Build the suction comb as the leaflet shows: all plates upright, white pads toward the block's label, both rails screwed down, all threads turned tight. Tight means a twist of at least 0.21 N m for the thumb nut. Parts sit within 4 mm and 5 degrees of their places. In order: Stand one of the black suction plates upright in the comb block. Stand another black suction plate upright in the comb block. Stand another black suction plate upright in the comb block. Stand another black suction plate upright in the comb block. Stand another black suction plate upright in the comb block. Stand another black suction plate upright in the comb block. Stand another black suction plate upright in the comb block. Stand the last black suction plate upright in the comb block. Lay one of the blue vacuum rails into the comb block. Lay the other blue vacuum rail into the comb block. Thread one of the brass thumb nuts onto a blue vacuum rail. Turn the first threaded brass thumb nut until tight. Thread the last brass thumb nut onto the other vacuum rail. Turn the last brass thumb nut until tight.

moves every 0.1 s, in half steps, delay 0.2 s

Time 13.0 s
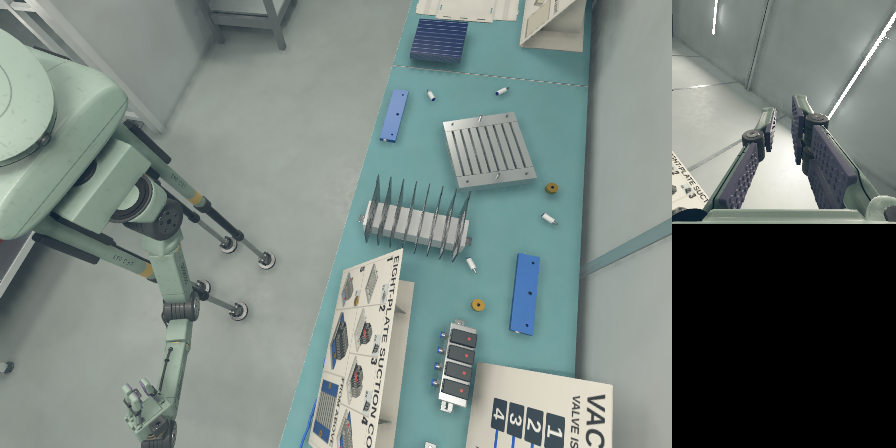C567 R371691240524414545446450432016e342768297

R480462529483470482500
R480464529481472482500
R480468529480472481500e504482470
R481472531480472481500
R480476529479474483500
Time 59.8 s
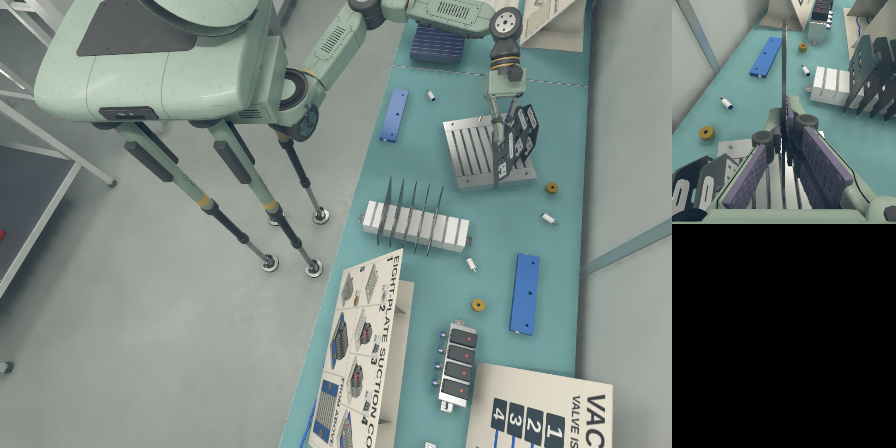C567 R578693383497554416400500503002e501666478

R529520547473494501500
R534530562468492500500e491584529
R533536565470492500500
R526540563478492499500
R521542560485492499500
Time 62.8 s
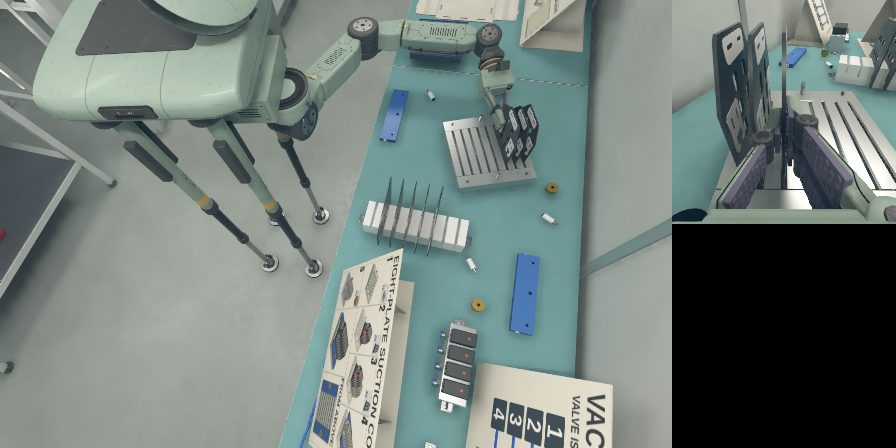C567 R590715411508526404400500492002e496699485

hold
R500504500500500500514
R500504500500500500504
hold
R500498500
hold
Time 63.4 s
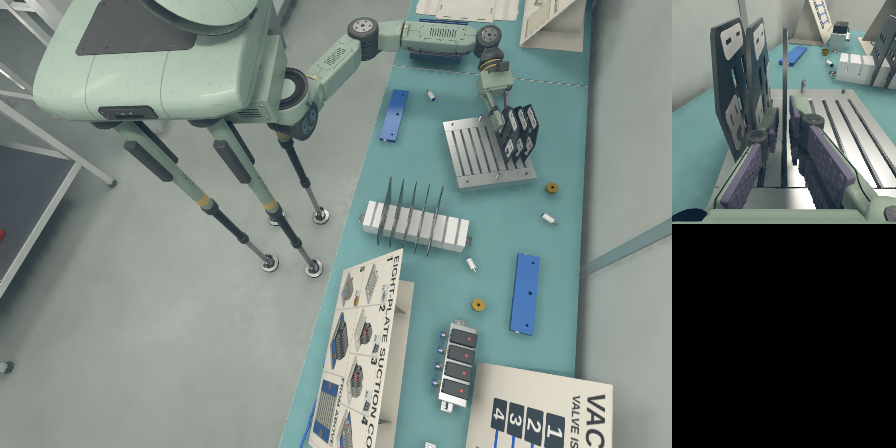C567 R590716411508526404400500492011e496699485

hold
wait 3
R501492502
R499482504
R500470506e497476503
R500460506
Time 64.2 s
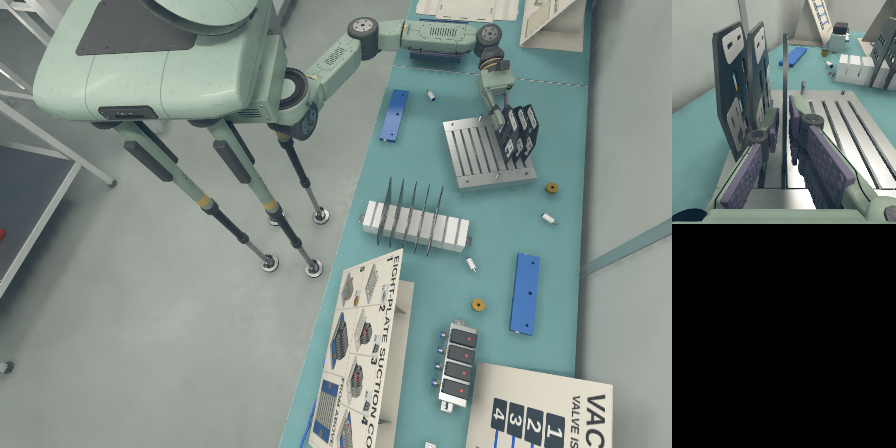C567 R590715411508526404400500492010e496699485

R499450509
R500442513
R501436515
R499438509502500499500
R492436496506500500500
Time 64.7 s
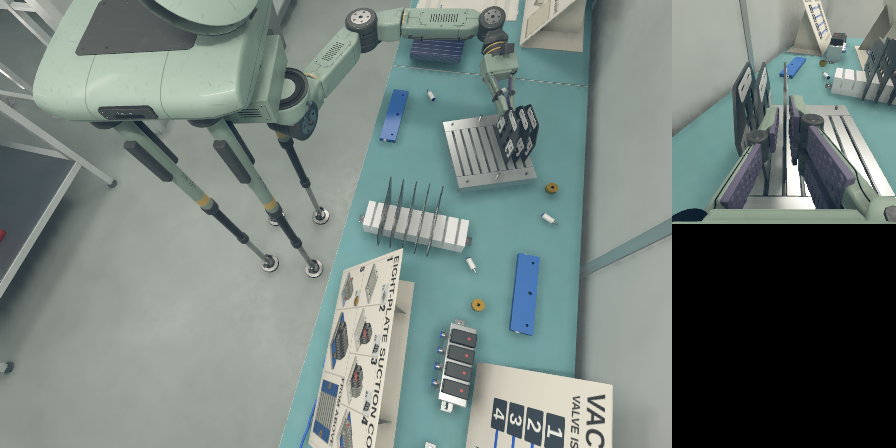C567 R590702413508526404400500492010e496692486

R485434482512502498500e495436498
R475448460522504497500
R469462441533506497506
R465474430537508496500
R462484428537508496500
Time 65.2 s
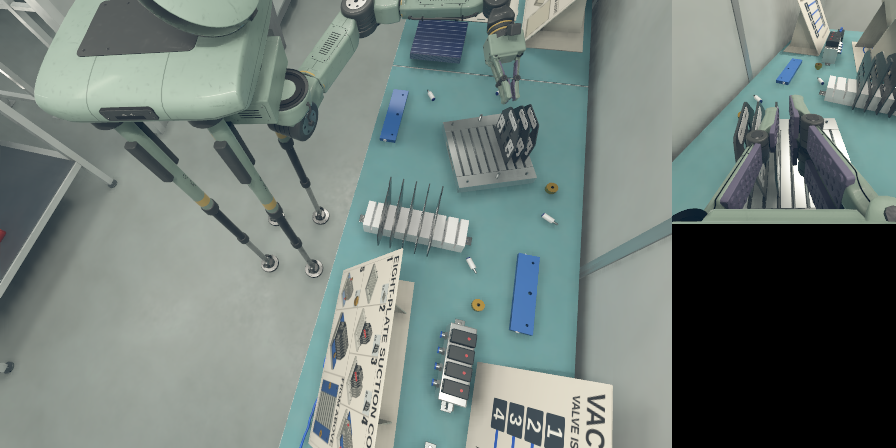C567 R586687408507538408400503494010e495678486

R461492431537506496500
R457498432537506496500e505440471
R453502432537506496500e512460473
R454506436537506498500e517470471
R453508438537508498500e522472465
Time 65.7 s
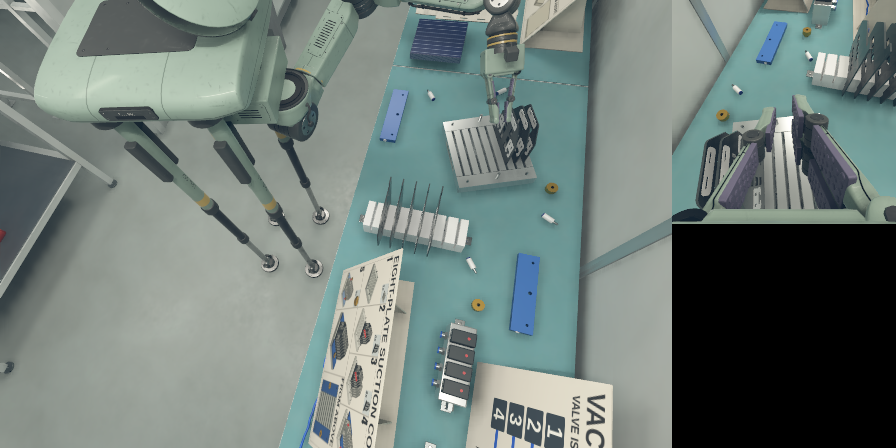C567 R575684389503567425400507502016e495658479

R450506437537508496500e527474461
R453506438537506496500e531476455
R452508436537506496500e538478446
R450510437537508496500e542482439
R450508437537508496500e546486431
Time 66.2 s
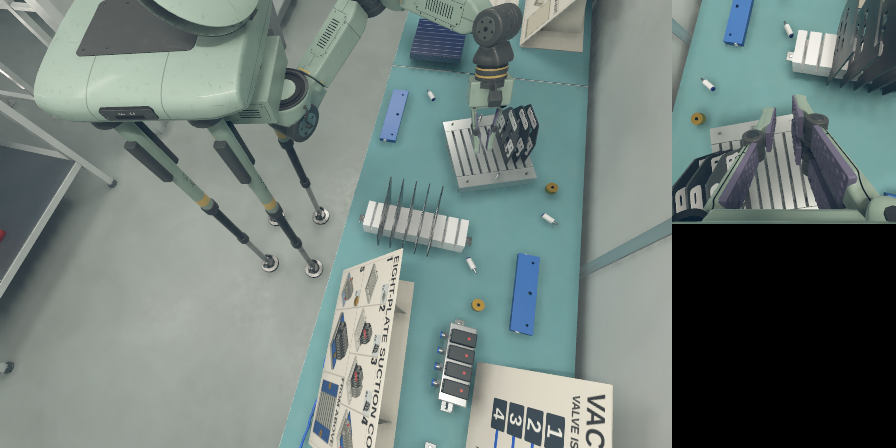C567 R563686372502588452401508510016e501650469

R455508439535506496500e549490421
R455508437537506498500e551494410
R455506437537506498500e550498402
R452506436537506496500e548502394
R450508437537508496500e544506385
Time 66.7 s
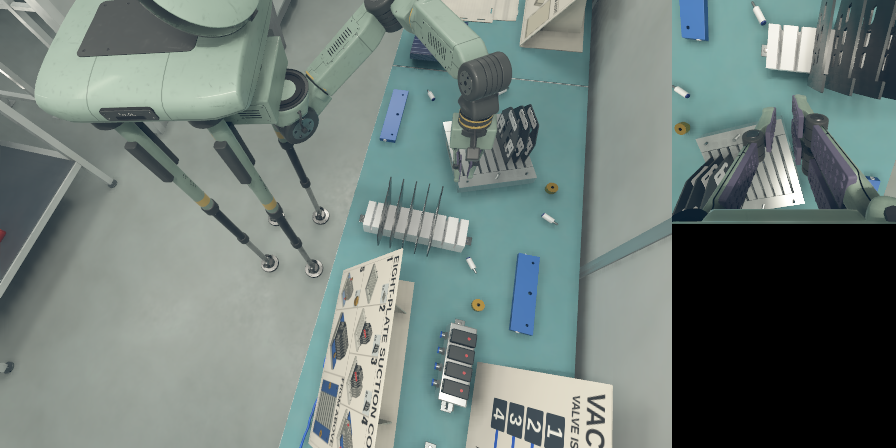C567 R550688356503599484402506519016e514647450

R452510436537508496500e531498381
R454512440535506496500
R457514443533506497500
R469524460523504498500
R487534481510502499500
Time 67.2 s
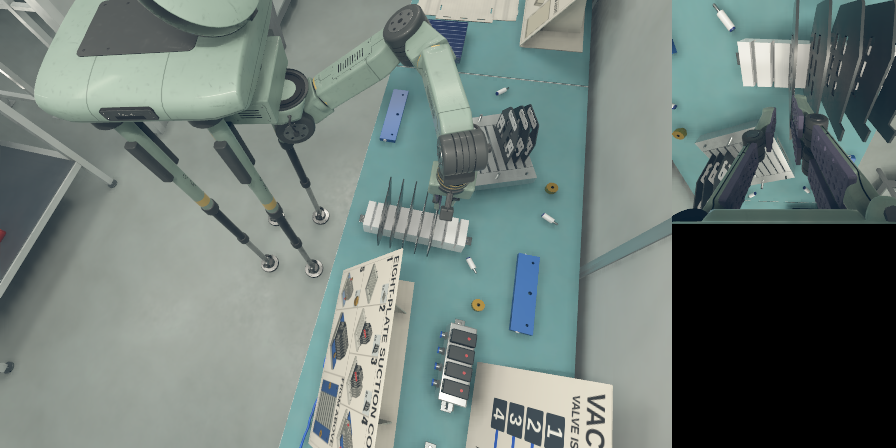C567 R539690341506599514403502526016e523646420

R499538496
R500534500500500500500
R500532500
R500532500
R502528499
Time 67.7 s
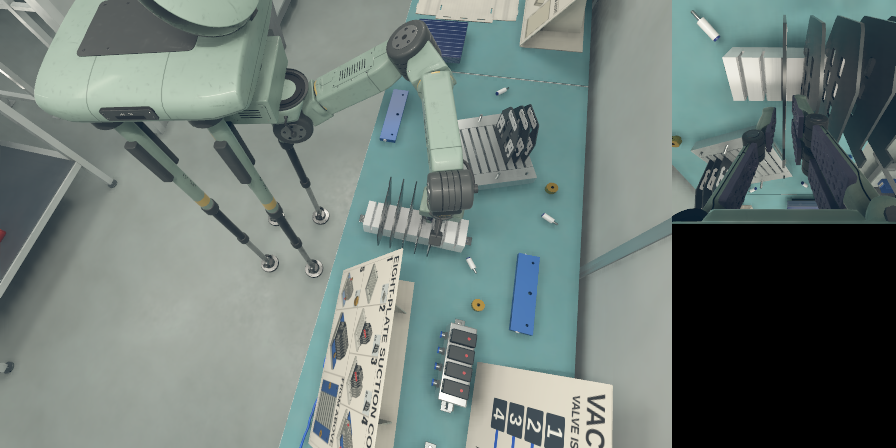C567 R535699335507596525404500528016e524647409

R501522497
R499516498
R499512498
hold
R502502499
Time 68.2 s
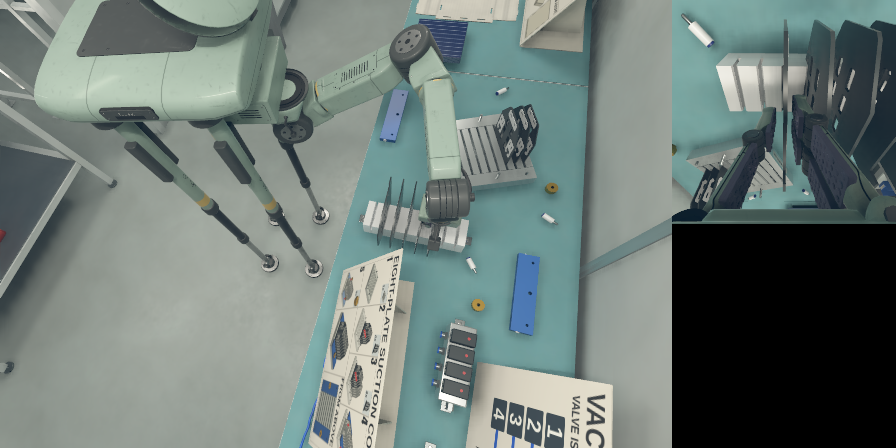C567 R535705335507597525404500528016e526650409

hold
hold
R498500501
R498500501500500500484
R499500503
hold
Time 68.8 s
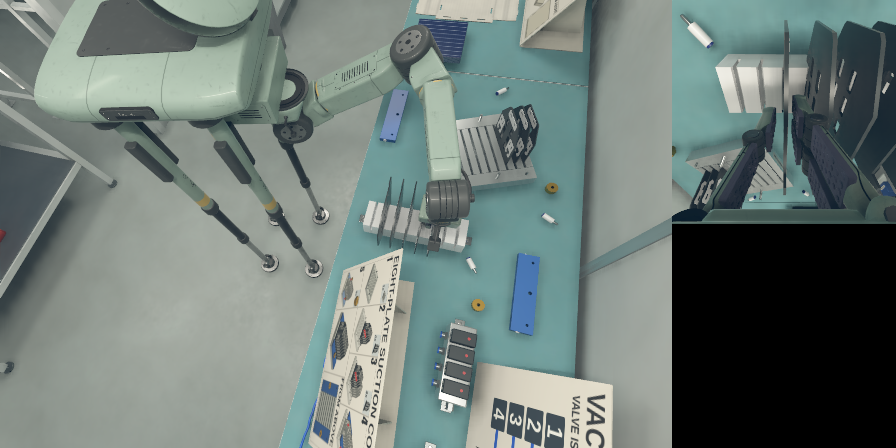C567 R535706334507597525404500528016e526650409

R500500500
hold
hold
hold
hold
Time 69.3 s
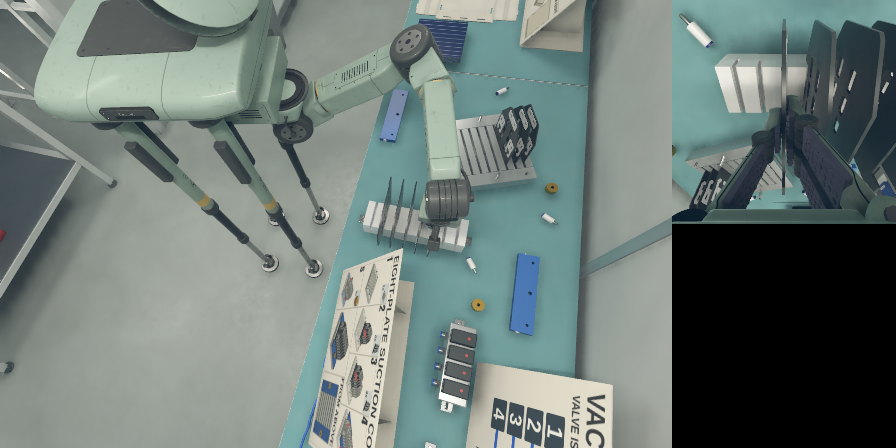C567 R535706335507597525404500528003e526650410

R500494500
R500486500
R500478500
R499474498
R499466498
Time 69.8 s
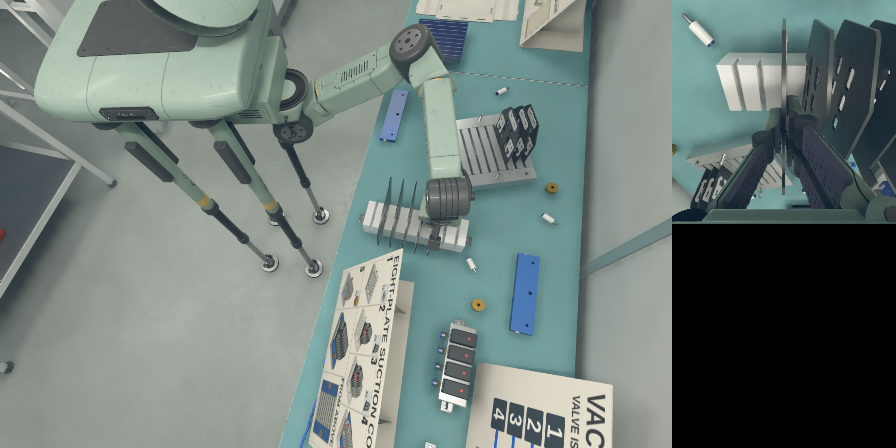C567 R535704335507597525404500528002e526650410

R500460500
R505462509496498501500
R514470521490496501500
R526480538479494505500
R536488553469492509500
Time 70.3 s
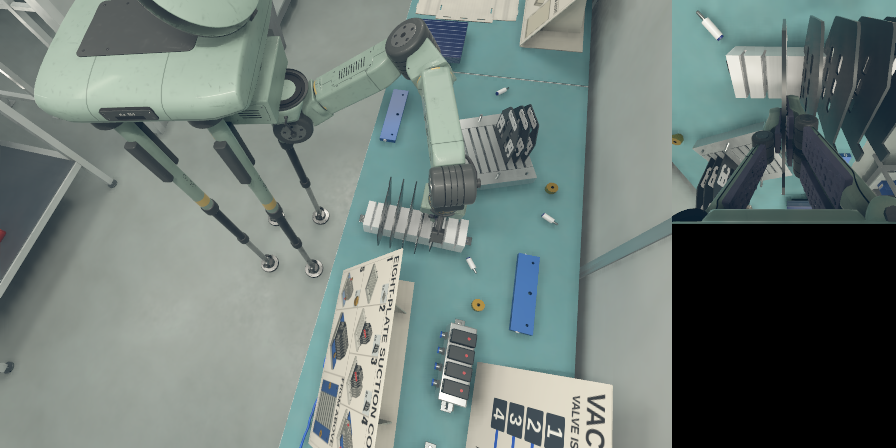C567 R535696335507597524404500527002e524647410

R538494561465492510500
R536494561465492508500
R533494558467492507500
R531496559465492508500
R531498559465492508500
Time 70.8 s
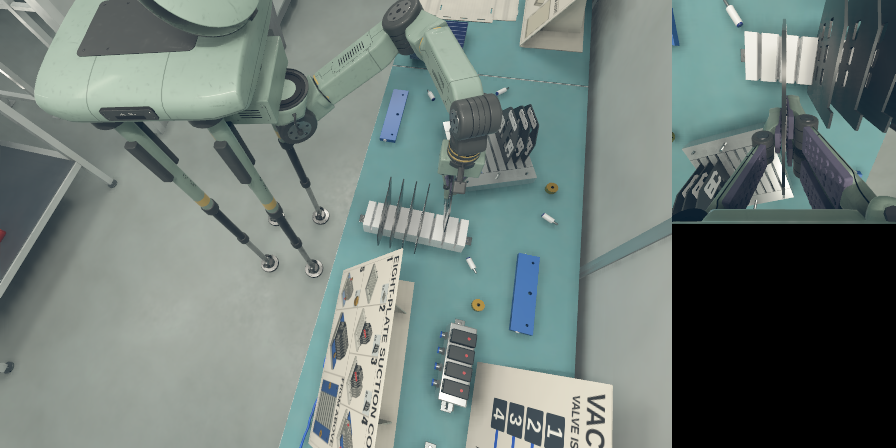C567 R545692350500600494402501520002e523652436

R529498560465492508500
R528500556464492506500
R531502557463492504500
R531504557463494504500
R530502555464494506500
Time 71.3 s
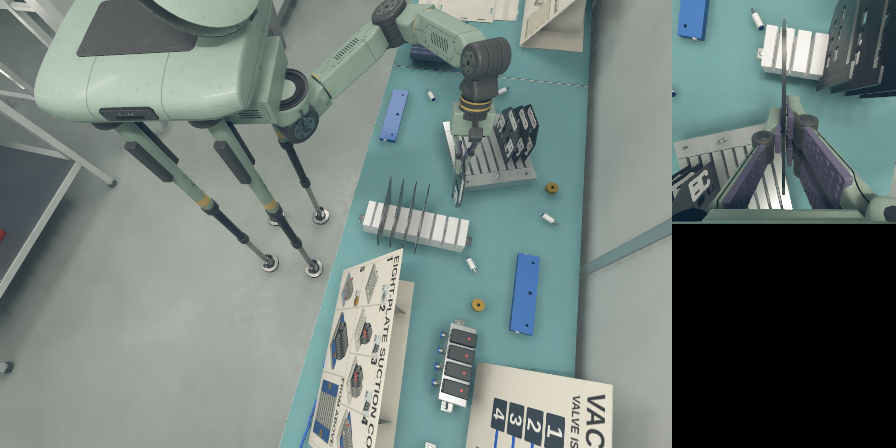C567 R553692366496592461401500512002e517668461

R532504555463492504500
R532506556463492504500
R532510556465492504500
R535514558465492502500
R538518559464492500500
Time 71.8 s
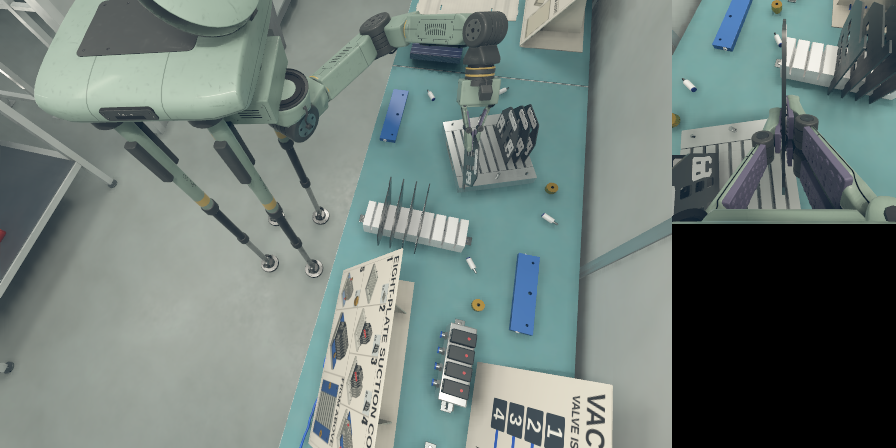C567 R560693379496576435400500507002e508690476

R537518557466494501500
R523512536479496501500
R508504512
hold
R499500498500500500500
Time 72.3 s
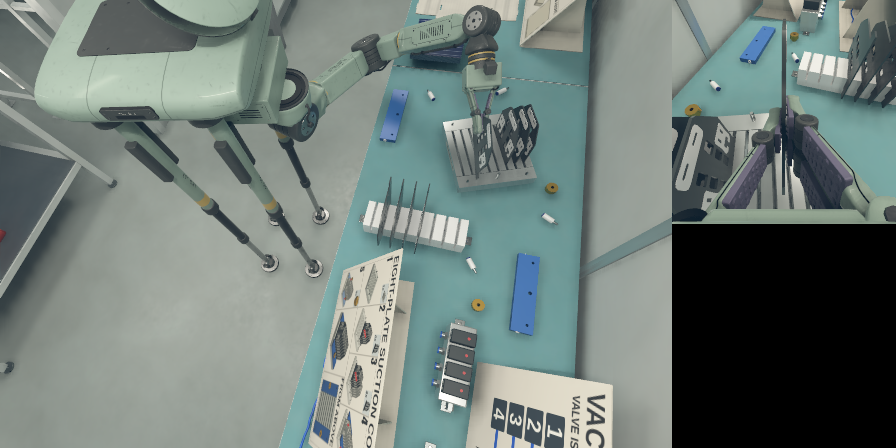C567 R569697393499554416400500501002e500710481

hold
hold
Re490470514
Re480440526
Re476426529
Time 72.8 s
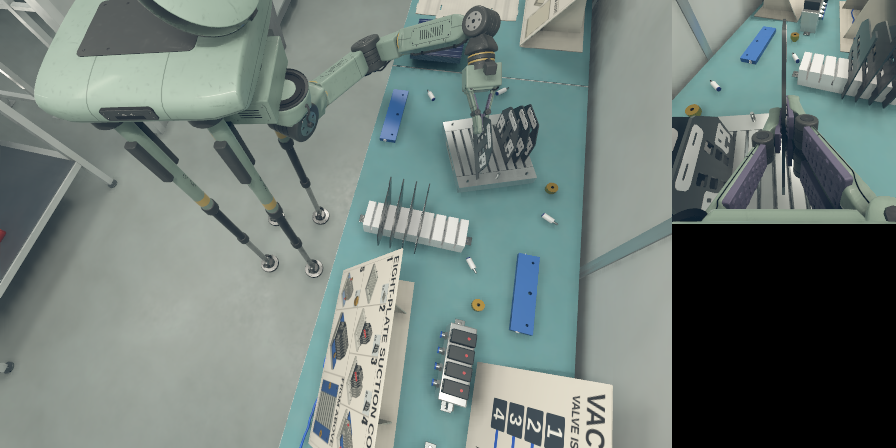C567 R569697393500554416400500500002e500710481

Re476426523
Re479422518
Re479420514
Re481424507
R500498500e482420502
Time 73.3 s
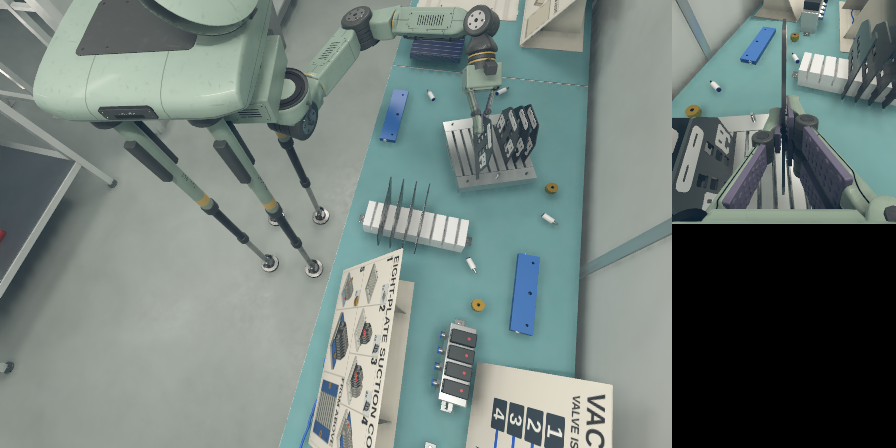C567 R569697393500554416400500500002e494691487

Re484424497
Re488444496
hold
hold
hold
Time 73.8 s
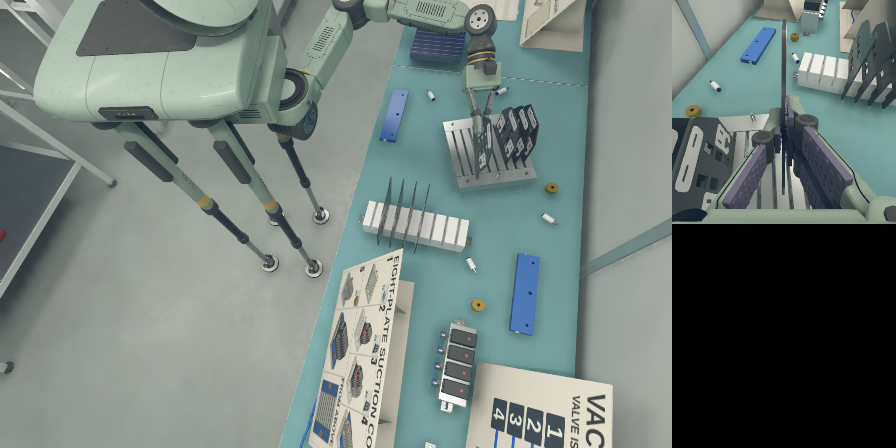C567 R569697393500554416400500500002e490673488

R519512525485496501500
R539528550473494501500
R548538557468492500500
R547536549472492499500
R539534539478492497500
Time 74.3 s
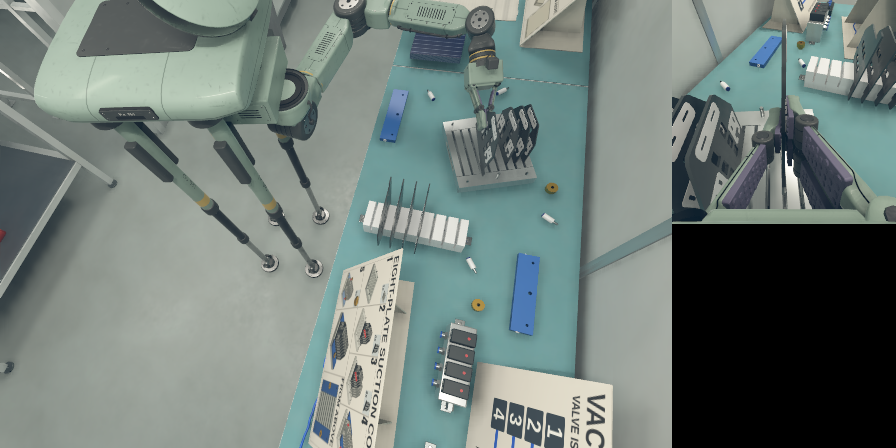C567 R574701400502543410400500497002e489681489

R535534532482494498500e505548496
R528526524489496500500
R520516514494496500500
R511510507
hold
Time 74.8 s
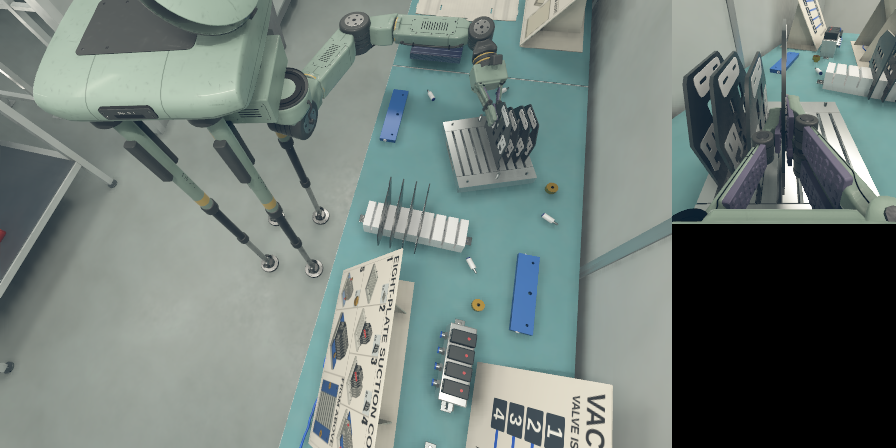C567 R583709409507527404400500492002e490697489

hold
hold
R499502503
R497506503
R497506503498502501500
R499506503
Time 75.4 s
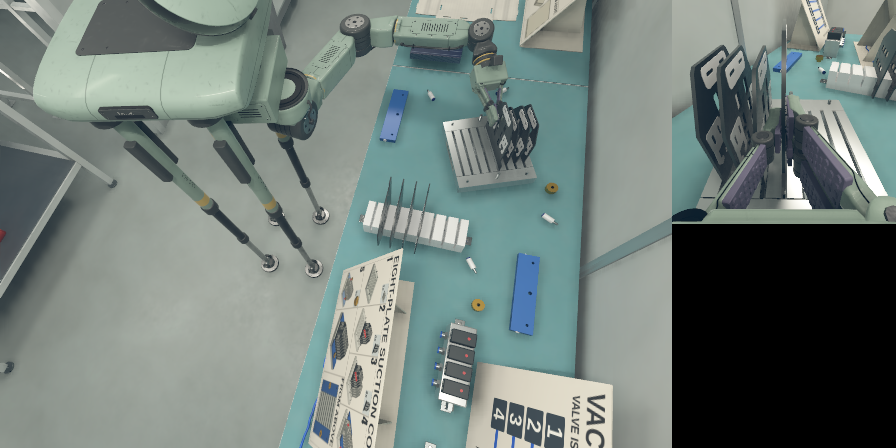C567 R584710410509526404400500491002e491698489

R500506500
R500506500
R499508498
R501512497
R501514497
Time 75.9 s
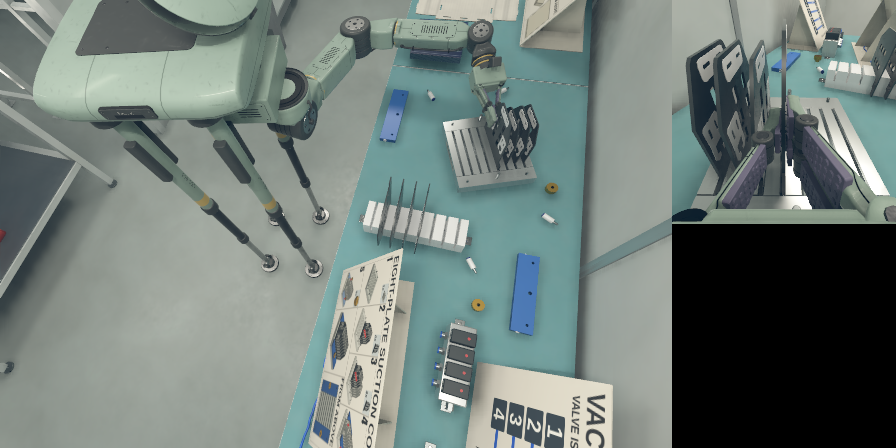C567 R583711410508525404400500492002e491700489

R500512500
R498510501
R498508501
R500508500
R500508500
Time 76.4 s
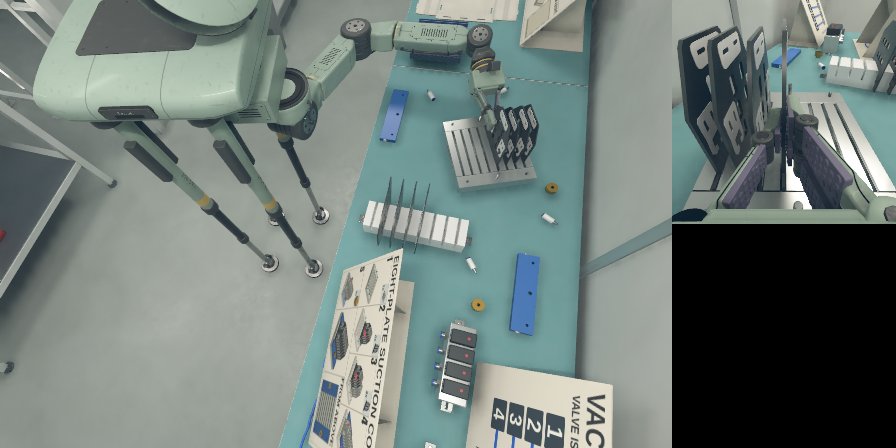C567 R584715410508526404400500492002e491702489

hold
R500502500
hold
hold
R498500501500500500514
R498500501500500500504
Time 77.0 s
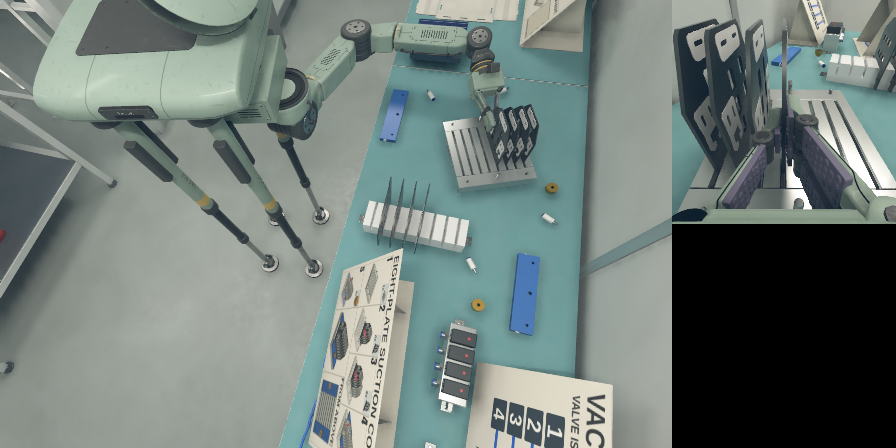C567 R584716410508526404400500492002e491702488

R500500500
hold
hold
hold
hold
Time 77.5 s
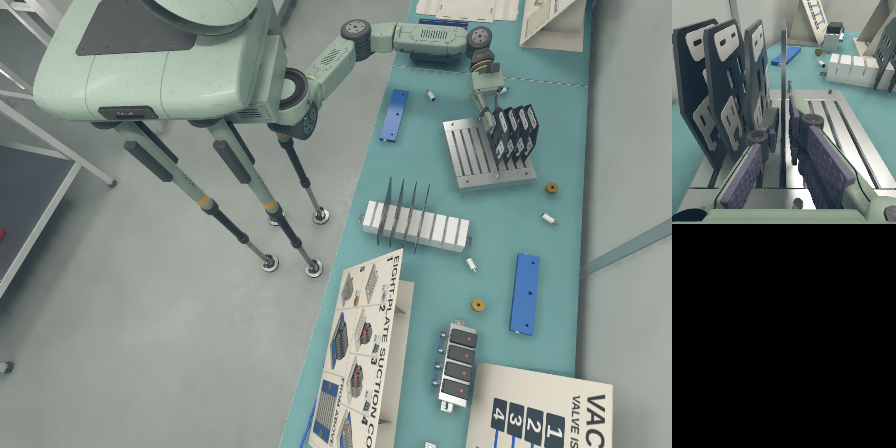C567 R583716410508526404400500492010e490702488

hold
R500492500
R499482503
R498472507
R499462509
R500450511
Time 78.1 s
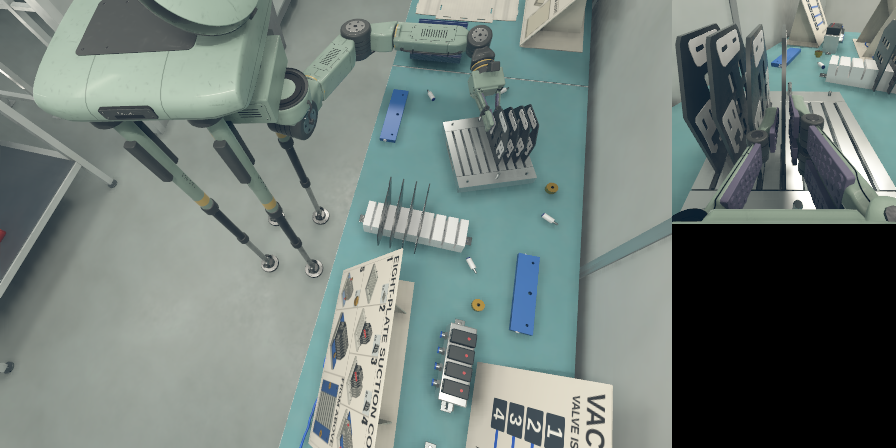C567 R583714410508526404400500492010e490702489

R500442511
R498436511
R496436508502500499500e499458503
R493434498506500500500
R486436484514502497500
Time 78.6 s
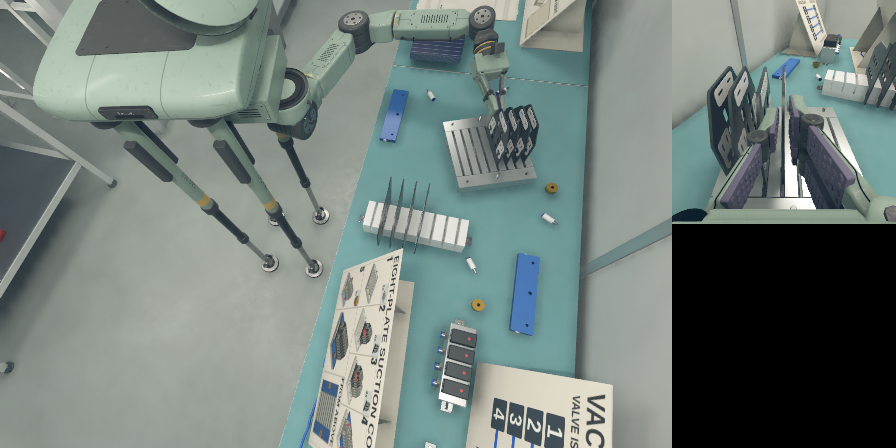C567 R583701413508526404400500492010e490695489

R475448460522506497500
R467464442530506496506
R461474431537506496500e498404482
R460484434537506496500
R460492434535506496500
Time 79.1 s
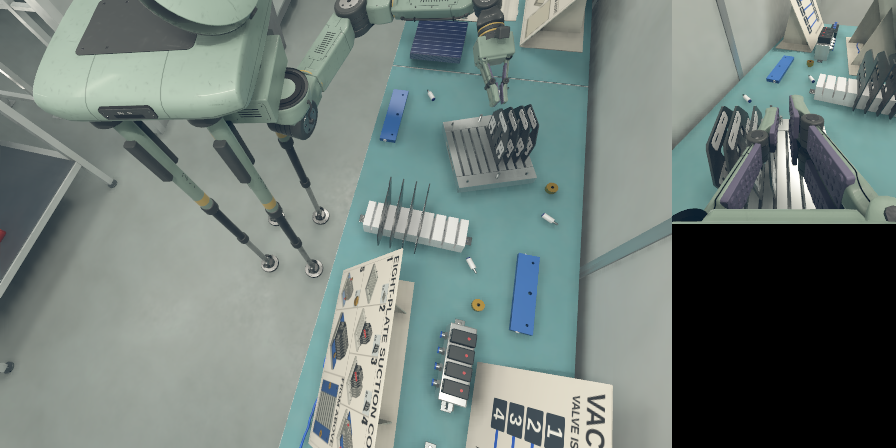C567 R578686406506541409400503495011e490678489

R460496434535506496500e508428468
R458504434537508498500e518448466
R456508435539508497500e526464465
R455510439537506496500e528472465
R454510440537506496500e532474459
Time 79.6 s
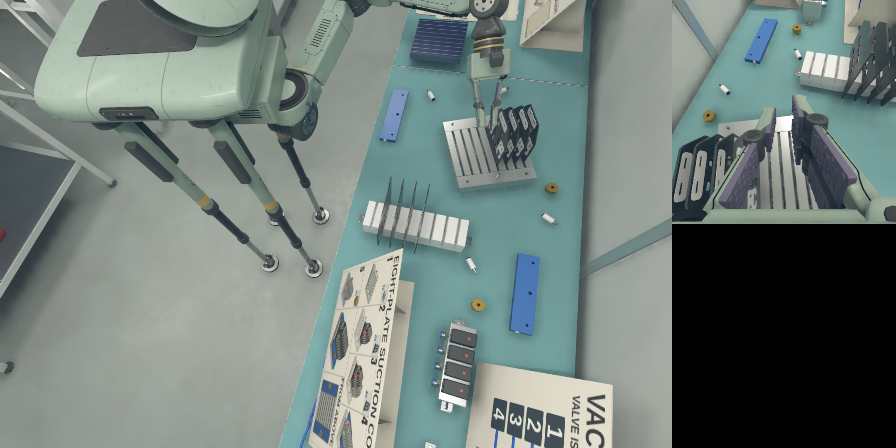C567 R567684387502569428400506503016e491657481

R452510441537508496500e537476453
R450508441537508496500e541478448
R447508440537506496500e547478439
R449508439537506496500e552482431
R452508441537506496500e555484421
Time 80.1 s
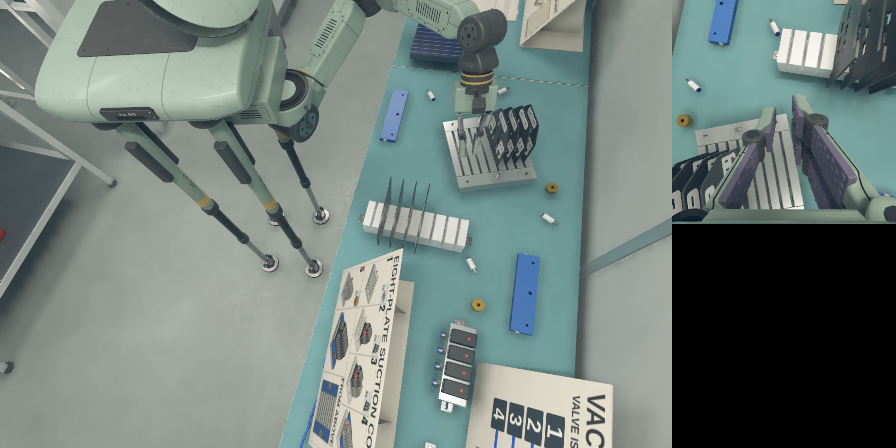C567 R555687371502589455401508512016e501651469

R450508441537506498500e556488411
R449506439537508498500e552492401
R452506441537508496500e551498391
R451506439537506496500e548504384
R451508439537506496500e539506376
